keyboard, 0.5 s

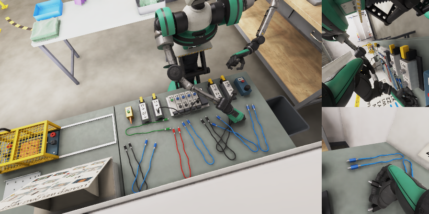R 420 995 420, 26 92 29, 75 -1 -66, 10, tips 18 29 106, 17 65 107, 6 44 74, -10 40 66, -21 39 60. L 404 825 667, -21 42 -88, 97 0 -24, 12, tips 17 -28 106, 17 -66 108, 6 -44 74, -10 -40 66, -21 -39 59. Base. Camera 992, -8 89 45, 100 9 0

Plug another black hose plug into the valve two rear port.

R> x5 thumb 1 2 -1 index 1 -4 0
